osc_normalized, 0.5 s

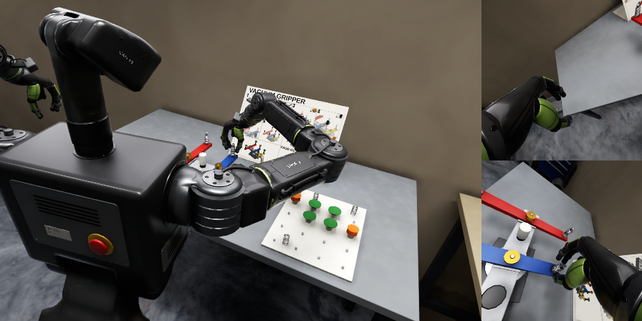R 544 -113 129, 0 0 -100, 45 89 0, 26, tips 14 26 124, 24 67 125, 6 67 125, -10 41 63, -21 39 58. L 328 422 265, 0 0 -100, -100 0 0, 42, tips 15 -19 124, 23 -76 125, 6 -76 125, -10 -40 66, -21 -39 59. Base. Camera -358 -343 660, 83 18 -53, 25 -97 6

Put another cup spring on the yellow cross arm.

[-0.008, -0.080, 0.227, -0.002, 0.005, -0.027, 0.39, 0.000, 0.000, 0.000, 0.000, 0.000, 0.000, 0.000, 0.000, 0.000, -0.001, -0.008, 0.008, 0.000, 0.000, 0.000, 0.000, 0.000, 0.000, 0.000, 0.000, 0.000, 0.11, 0.000, 0.000, 0.000, 0.000, 0.000, 0.000, 0.000, 0.000, 0.000, 0.000, 0.000, 0.000, 0.000, 0.000, 0.000, 0.000, 0.000, 0.000]
